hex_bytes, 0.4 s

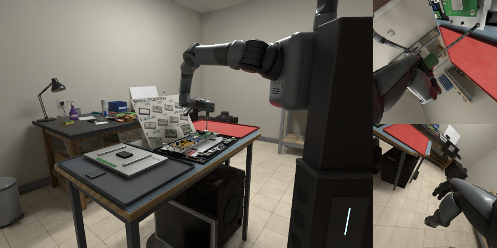R 984 186 1140, 0 100 0, -53 0 85, 63, tips 16 7 123, 27 86 125, 6 86 125, -16 86 121. L 170 193 1333, 51 15 85, -83 -19 53, 0, tips 23 -35 95, 24 -40 69, 6 -38 65, -13 -37 59. Base. Camera 370, 0 22 98, 100 1 0

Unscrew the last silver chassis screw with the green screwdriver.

8008008008008008005AA80080080080080080080080080080080080083C8947FF5D08757A1FFF800800800800800800800800800800800800800800800
